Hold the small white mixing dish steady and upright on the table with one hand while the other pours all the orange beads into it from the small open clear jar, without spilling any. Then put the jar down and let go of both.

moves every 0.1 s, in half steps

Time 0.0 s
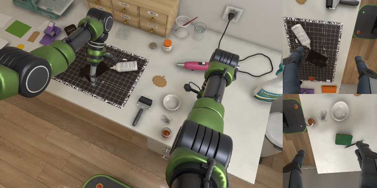C563 R551689329500600500542500591126t500425646i512574647m488574647e524602271 L451689376500600500458500409126t500575645i512426647m488426647e424602318

R499498497 L499498497
R498502499504502502500 L506500496501498498500
R497512501511504505500 L519504498503494493500
R497524501520510509500 L537508497504488486500
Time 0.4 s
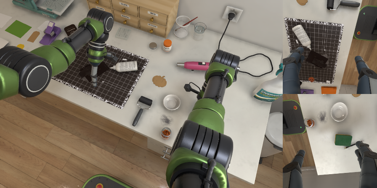C563 R551690330498600503543498590126t500425646i512574647m488574647e524603271 L453690376502600501459501409126t500575645i512426647m488426647e424602318

R496532500529514514500 L554512494504484482500
R495532497535518519500 L564510490504480478500
R494526493538520522500 L569506486502478477500
R493516488537520524500 L566498482501476474500
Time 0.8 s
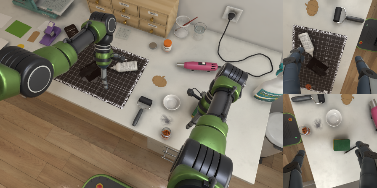C563 R550695330489597521553487584126t500425646i512574647m488574647e524609263 L463692375513599503470507405126t500575645i512426647m488426647e425602318

R491506482536520526500 L563492479499476473500
R488498474535520525500 L560486475499476473500
R484492468536520526500t500501500i500499500m500499500 L559482473499478473500t500499500i500501500m500501500
R479486461536520526500t500502501i500498501m500498501 L558478470499478473500
